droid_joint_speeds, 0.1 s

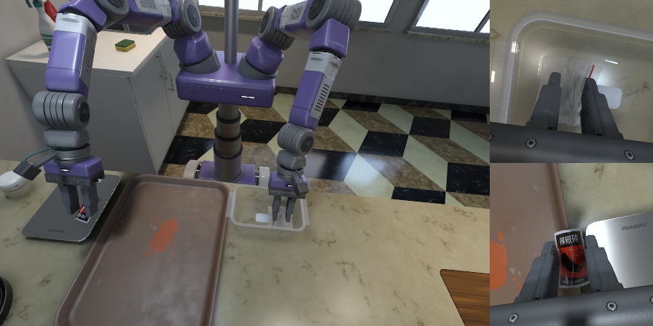R joints 13 60 9 61 141 -37 13, 685 -256 120, 41 -1 -91, -1 -100 0, 33. L joints 10 57 1 90 111 -15 50, 595 222 33, 41 -1 -91, -1 -100 1, 26. Torso joints 314. Camera 954 107 603, -69 0 -72, -7 99 7

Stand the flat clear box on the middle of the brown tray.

[0.00, 0.02, 0.01, -0.04, 0.00, -0.02, -0.01, 0.65, 0.19, -0.48, 0.39, 0.25, 0.26, -0.36, -0.37, 0.73, 0.000]
